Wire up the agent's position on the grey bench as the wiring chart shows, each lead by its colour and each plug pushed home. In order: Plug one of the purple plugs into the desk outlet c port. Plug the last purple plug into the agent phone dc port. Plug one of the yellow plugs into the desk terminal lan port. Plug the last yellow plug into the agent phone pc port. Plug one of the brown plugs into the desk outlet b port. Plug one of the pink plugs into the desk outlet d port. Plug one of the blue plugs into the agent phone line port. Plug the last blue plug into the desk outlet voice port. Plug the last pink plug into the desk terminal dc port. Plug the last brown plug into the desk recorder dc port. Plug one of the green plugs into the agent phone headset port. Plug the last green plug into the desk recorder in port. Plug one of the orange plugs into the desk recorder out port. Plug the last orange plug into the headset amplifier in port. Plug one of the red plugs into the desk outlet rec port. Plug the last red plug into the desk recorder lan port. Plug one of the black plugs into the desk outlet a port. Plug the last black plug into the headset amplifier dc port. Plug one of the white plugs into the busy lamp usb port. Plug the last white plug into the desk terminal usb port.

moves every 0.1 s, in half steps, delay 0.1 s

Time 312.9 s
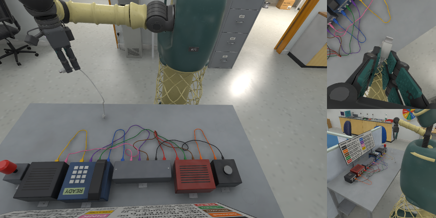C550 R409591376501600501438500579015e366575480

R446544454499492502500
R447544460499492502500
R451540465499492502500
R458536469497492501500
R463532472497494501500
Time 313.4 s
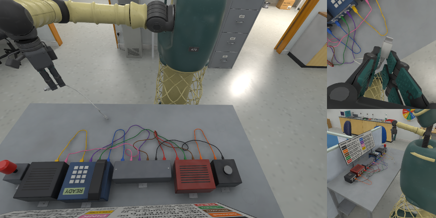C550 R395604365501600501433500574015e366574478

R472526477499494502500
R478522478499494502500
R483516481499496502500
R489512487499496502500
R494508490
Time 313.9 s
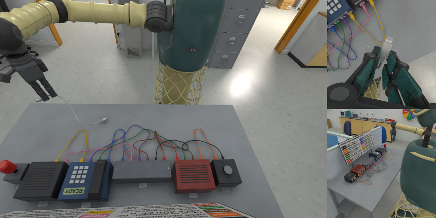C550 R387611359501600501429500571015e367572476

R499504495
R504500498
hold
hold
R504498500
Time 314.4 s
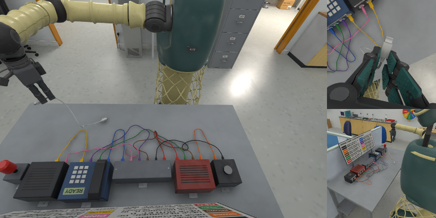C550 R386612358500600500429500570015e367571475

hold
hold
R506500501
R506498501
hold
